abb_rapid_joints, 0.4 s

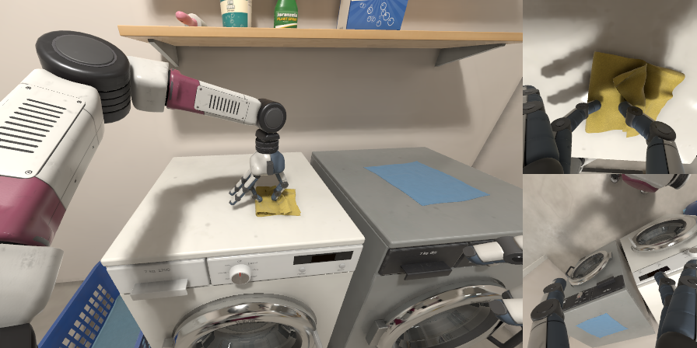R joints 159 39 89 114 120 93 147, 520 -120 1050, 16 6 -99, -34 94 0, 126, tips 0 -76 145, 23 102 130, 0 74 147, -23 102 130. L joints 162 43 37 90 -58 -71 164, 670 345 876, 1 -1 -100, 73 -68 1, 25, tips 0 22 145, 23 -100 131, 0 -21 147, -23 -100 132. Torso joints 60. Camera 288 57 1212, 68 55 -48, 63 -78 0
T_ROB_R: MoveAbsJ [158.8,39.0,88.6,114.5,119.8,92.9,147.0], vmax, fine, tool0;
T_ROB_R: g_MoveTo 126.1;
T_ROB_R: Set_thumb [0.0,-75.7,144.7];
T_ROB_R: Set_index [23.0,102.1,129.7];
T_ROB_R: Set_middle [0.0,74.1,146.5];
T_ROB_R: Set_ring [-23.0,101.9,129.9];
T_ROB_L: MoveAbsJ [161.5,43.1,36.7,89.6,-58.3,-71.3,163.7], vmax, fine, tool0;
T_ROB_L: g_MoveTo 24.9;
T_ROB_L: Set_thumb [0.0,22.0,144.9];
T_ROB_L: Set_index [23.0,-100.1,131.4];
T_ROB_L: Set_middle [0.0,-20.6,146.7];
T_ROB_L: Set_ring [-23.0,-99.6,131.9];
Set_torso [59.9];

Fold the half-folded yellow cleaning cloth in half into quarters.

T_ROB_R: MoveAbsJ [158.7,38.9,88.6,114.3,119.8,92.9,146.9], vmax, fine, tool0;
T_ROB_R: Set_thumb [0.0,-75.4,144.5];
T_ROB_R: Set_index [23.0,103.0,129.2];
T_ROB_R: Set_middle [0.0,74.0,146.6];
T_ROB_R: Set_ring [-23.0,102.8,129.3];
T_ROB_L: MoveAbsJ [160.5,42.8,36.3,89.6,-58.6,-69.8,163.9], vmax, fine, tool0;
T_ROB_L: g_MoveTo 31.6;
T_ROB_L: Set_thumb [0.0,26.0,144.8];
T_ROB_L: Set_index [23.0,-102.2,129.4];
T_ROB_L: Set_middle [0.0,-23.7,146.7];
T_ROB_L: Set_ring [-23.0,-103.0,128.5];
